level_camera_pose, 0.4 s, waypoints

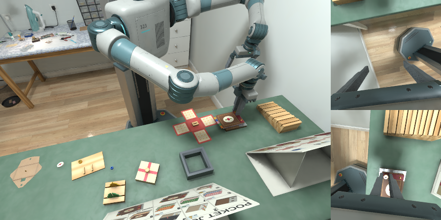R 351 660 617, -1 100 0, 22 0 -98, 21. L 411 595 901, -12 97 20, -98 -8 -20, 128. Base. Camera 707, -3 72 70, 100 4 0
R588665404499600500522500402021 L603649475488597520402492480128 B500500500

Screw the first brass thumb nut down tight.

R588665404500600500594500466021 L603649475489597520402493480128
